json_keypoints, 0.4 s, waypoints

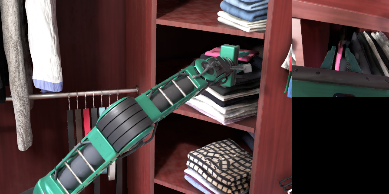R 509 -772 568, 71 -69 -10, -7 7 -99, 34. Camera -910 -124 1009, 91 -19 -36, -21 -98 1
{"arm": {"points": [423.3, -689.0, 580.4, 510.8, -774.2, 594.8, 506.8, -770.3, 541.3]}}

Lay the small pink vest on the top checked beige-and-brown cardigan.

{"arm": {"points": [442.0, -705.6, 577.4, 529.2, -791.1, 591.9, 525.3, -787.2, 538.4]}}
